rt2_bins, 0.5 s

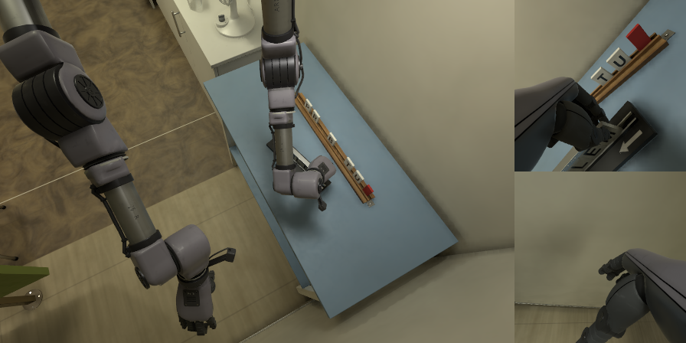R 618 76 210, 0 0 -100, 100 0 0, 96, tips 15 -12 123, 26 105 124, 5 106 125, -16 106 122, -40 102 103. L 235 409 60, -25 -10 -96, 59 -81 -7, 2, tips 15 -39 124, 21 -57 125, 5 -56 126, -12 -43 56, -28 -40 51. Base. Camera 571 204 939, -38 -1 -93, 1 100 -1

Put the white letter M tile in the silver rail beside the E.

0 128 128 128 128 128 128 0 128 128 128 128 128 128 128 128 128 128 128 128 128 128 128 129 128 128 128 128 128 240 124 156 141 129 112 134 128 114 135 128 128 128 128 128 128 128 128 128
